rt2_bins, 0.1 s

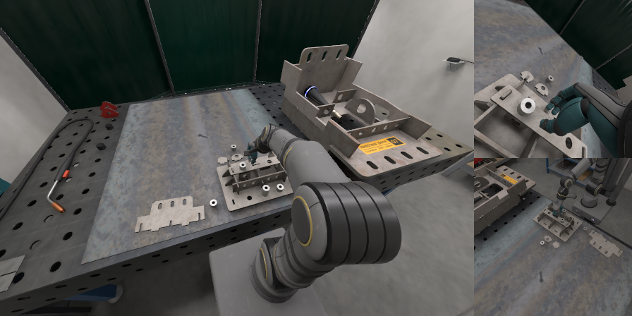R 430 -61 138, -6 9 -99, 100 -7 -6, 20, tips 13 23 104, 18 55 105, 3 56 105. Base. Camera 15 135 628, 65 -21 -73, -30 -95 0

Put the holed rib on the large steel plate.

0 117 123 121 129 125 131 193 128 128 128 128 128 128 128 128 128 128 128 128
